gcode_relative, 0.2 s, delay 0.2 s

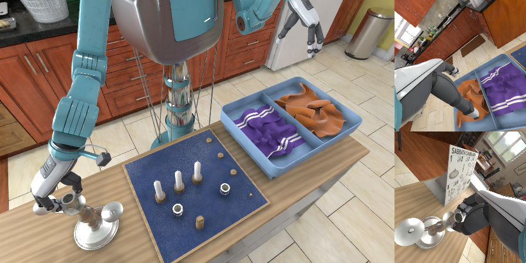R 335 -620 209, 0 1 -100, -6 -100 -1, 20, tips 15 30 124, 24 65 126, 6 64 125. L 448 127 372, 0 0 -100, -100 0 0, 96, tips 15 12 123, 21 -106 124, 4 -106 125. Base. Camera 702 -559 713, -46 46 -75, 69 72 2

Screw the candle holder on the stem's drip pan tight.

T1 G91 G1 X0.7 Y-0.9 Z-0.1 A-0.2 B-0.5 C-24.5 S6.2
T1 M100 (thumb) -4.8 -19.0 6.9
T1 M100 (index) 2.2 12.1 4.1
T1 M100 (middle) 0.6 7.8 3.3
